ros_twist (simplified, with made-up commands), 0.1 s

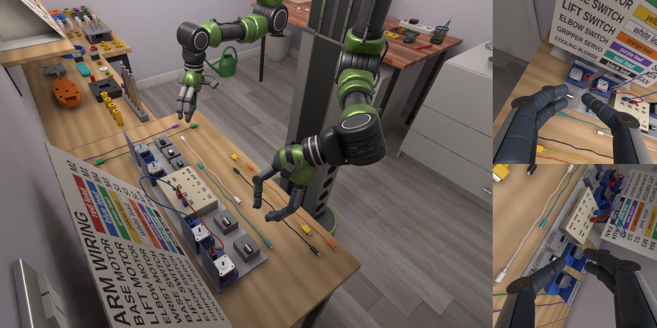R 422 -112 977, 54 47 -70, 48 51 71, 26, tips 0 -22 145, 12 21 147, -12 21 147. L 464 338 1017, 59 -2 -81, 25 -94 21, 19, tips 0 18 145, 12 -18 146, -12 -17 146. Base. Camera 722 606 1502, -43 -57 -70, -81 59 2

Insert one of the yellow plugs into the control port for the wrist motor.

right_twist: {linear: {x: -0.077, y: 0.065, z: -0.031}, angular: {x: -0.30, y: -0.01, z: 1.10}}
right_gripper: {position: 0.026}
right_thumb: {thumb_x: 0.000, thumb_y: 0.000, thumb_z: 0.000}
right_index: {index_x: 0.000, index_y: 0.000, index_z: 0.000}
right_middle: {middle_x: 0.000, middle_y: 0.000, middle_z: 0.000}
left_twist: {linear: {x: 0.000, y: 0.000, z: 0.000}, angular: {x: 0.00, y: 0.00, z: 0.00}}
left_gripper: {position: 0.019}
left_thumb: {thumb_x: 0.000, thumb_y: 0.000, thumb_z: 0.000}
left_index: {index_x: 0.000, index_y: 0.000, index_z: 0.000}
left_middle: {middle_x: 0.000, middle_y: 0.000, middle_z: 0.000}
cmd_vel: {linear: {x: 0.000, y: 0.000}, angular: {z: 0.00}}
